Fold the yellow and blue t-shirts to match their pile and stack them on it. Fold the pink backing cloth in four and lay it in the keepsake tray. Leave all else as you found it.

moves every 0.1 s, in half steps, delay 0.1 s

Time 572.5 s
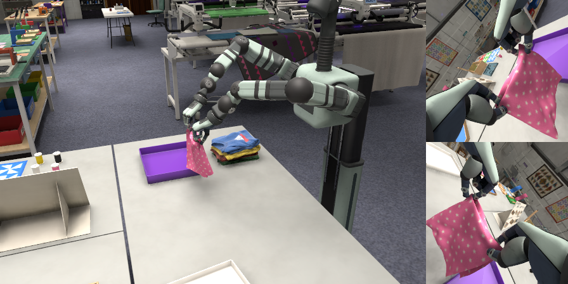C526 R472657613494600495425492434000t513533603i514545604m506538553r492536547e530584686 L483657580491600501599509489000t513467603i514454604m506463553r492464547e569594543

B519436500
B518438500
B517441501
B516445501
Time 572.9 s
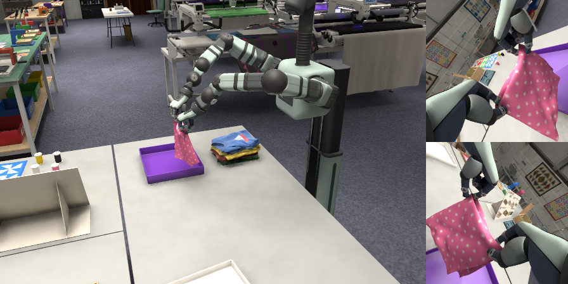C526 R456657638494600494425492434000t513533603i514545604m506538553r492536547e514584711 L466657605491600501599509489000t513467603i514454604m506463553r492464547e553594567

Li501511496 B514450500
B512456500
Lt501490497 B511462501
B509470501
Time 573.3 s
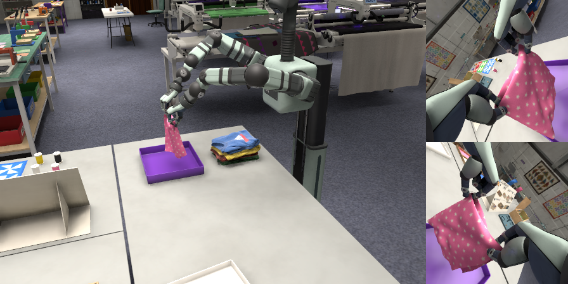C526 R443657657494600494425492434000t513533603i514545604m506538553r492536547e502584730 L454657625491600501599509489000t513467603i514455604m506463553r492464547e541594587

B506479500
Lt501489496i502512495 B503487500
hold
hold
